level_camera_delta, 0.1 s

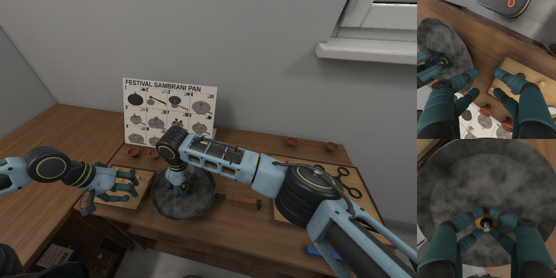R -86 521 284, 0 100 0, 67 0 74, 8, tips 19 -12 130, 19 12 130, -19 13 131, -19 -12 130. L -247 480 249, 42 89 18, -88 45 -13, 23, tips 19 19 131, 19 -20 131, -19 -19 131, -19 20 131. Base. Head 12 45. Camera 586, 0 71 71, 100 0 0

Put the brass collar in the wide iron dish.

R500503500500500500492t499508497i502486494m502485493r502514494 L500500500500500500501t500500500i500500500m500499500r500500500 B500500500
